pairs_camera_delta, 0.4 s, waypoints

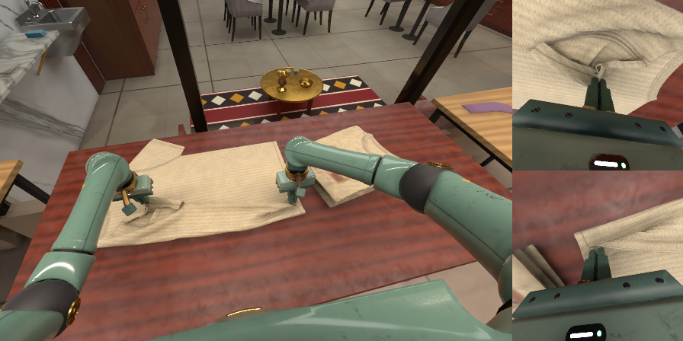R 123 98 725, 3 72 69, -98 17 -14, 3. L -364 97 700, -3 48 88, -98 17 -13, 3. Base. Head -10 52. Camera 676, 0 -62 -79

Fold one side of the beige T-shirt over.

R: position x=+0 y=+9 z=-23 rotation rx=+5.3 ry=-1.0 rz=+1.0 grip=-1 | L: position x=+10 y=+20 z=-49 rotation rx=+1.4 ry=+0.3 rz=+0.4 grip=-1 | base forward=+0 left=+0 turn_left=+0.0 | head pan=+0.1 tilt=+0.1
